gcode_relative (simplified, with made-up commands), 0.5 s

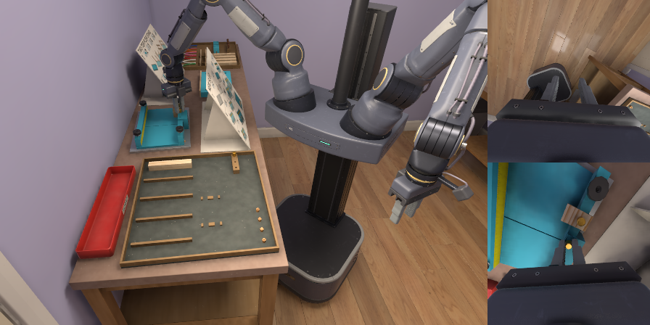R 301 -545 79, 0 0 -100, -98 19 0, 13. L 378 371 141, 0 0 -100, 91 -42 0, 39. Base. Camera 1025 400 713, -61 -50 -62, -64 77 0

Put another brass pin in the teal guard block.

T1 G91 G1 X0.2 Y-0.4 Z1.5 A0.0 B0.0 C0.0 S27.7
